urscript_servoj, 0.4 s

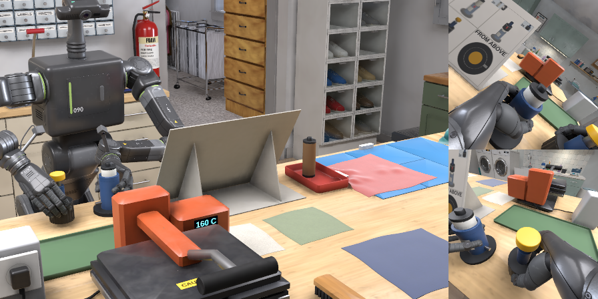R joints 110 78 -120 110 89 -29 42, 484 -299 894, 0 50 -87, 100 -2 -1, 58, tips 15 11 124, 21 83 125, 4 84 125, -12 79 122, -28 80 109. L joints 53 6 -80 101 -23 -70 154, 504 -167 907, 51 -81 -28, -85 -53 -1, 40, tips 15 -20 124, 21 -74 125, 5 -77 125, -12 -80 121, -27 -88 110. Torso joints 247. Base. Camera 1957 -902 1539, -74 59 -31, 62 78 0
servoj([1.9283, 1.3601, -2.1000, 1.9211, 1.5591, -0.5079, 0.7302]) # right
rq_move(102) # right
set_thumb([0.015, 0.011, 0.124]) # right
set_index([0.021, 0.083, 0.125]) # right
set_middle([0.004, 0.084, 0.125]) # right
set_ring([-0.012, 0.079, 0.122]) # right
set_little([-0.028, 0.080, 0.109]) # right
servoj([0.9205, 0.1109, -1.3938, 1.7541, -0.4022, -1.2238, 2.6824]) # left
rq_move(149) # left
set_thumb([0.015, -0.020, 0.124]) # left
set_index([0.021, -0.074, 0.125]) # left
set_middle([0.005, -0.077, 0.125]) # left
set_ring([-0.012, -0.080, 0.121]) # left
set_little([-0.027, -0.088, 0.110]) # left
set_torso([0.247])
set_base([0.000, 0.000, 0.0000])

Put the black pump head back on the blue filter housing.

servoj([1.9646, 1.2641, -1.8699, 1.6626, 2.2035, -0.9373, -0.0375]) # right
rq_move(141) # right
set_thumb([0.017, 0.043, 0.118]) # right
set_index([0.021, 0.063, 0.123]) # right
set_middle([0.004, 0.071, 0.123]) # right
set_ring([-0.012, 0.074, 0.121]) # right
set_little([-0.028, 0.078, 0.109]) # right
servoj([0.9168, 0.1149, -1.3963, 1.7526, -0.4008, -1.2229, 2.6839]) # left
rq_move(187) # left
set_thumb([0.014, -0.055, 0.112]) # left
set_index([0.021, -0.053, 0.120]) # left
set_middle([0.004, -0.065, 0.122]) # left
set_ring([-0.012, -0.074, 0.121]) # left
set_little([-0.027, -0.089, 0.110]) # left
